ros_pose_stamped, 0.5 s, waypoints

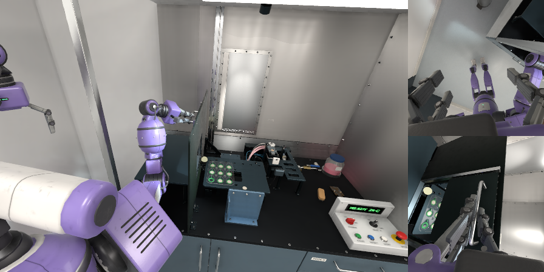R 507 -674 505, 1 -92 -38, -36 -36 86, 10. L 489 -27 584, 0 0 -100, 0 -100 0, 128. Camera -249 -136 891, 67 -57 -48, -63 -78 5
right_pose: {position: {x: 0.5073, y: -0.6744, z: 0.5046}, orientation: {x: 0.818, y: -0.147, z: 0.107, w: 0.546}}
right_gripper: {position: 0.0096}
left_pose: {position: {x: 0.4889, y: -0.0270, z: 0.5842}, orientation: {x: -1.000, y: -0.001, z: 0.000, w: 0.000}}
left_gripper: {position: 0.1280}

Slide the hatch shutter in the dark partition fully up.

right_pose: {position: {x: 0.5126, y: -0.6507, z: 0.5073}, orientation: {x: 0.816, y: -0.142, z: 0.108, w: 0.551}}
right_gripper: {position: 0.0317}
left_pose: {position: {x: 0.4878, y: -0.0250, z: 0.5841}, orientation: {x: -1.000, y: -0.001, z: 0.000, w: 0.000}}
